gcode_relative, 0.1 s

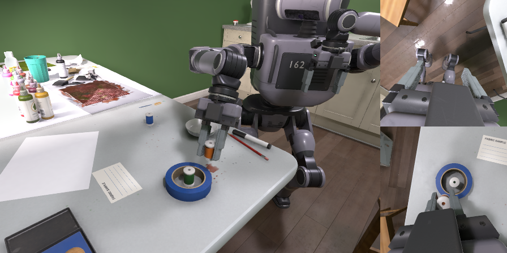R 644 -413 82, 40 -18 -90, -41 -91 0, 28. L 340 -32 154, 0 0 -100, 0 -100 0, 94. Camera 1089 -453 391, -88 -1 -48, -3 100 4

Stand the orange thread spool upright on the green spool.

T1 G91 G1 X5.1 Y-10.5 Z0.1 A0.1 B0.1 C-1.1 S18.7
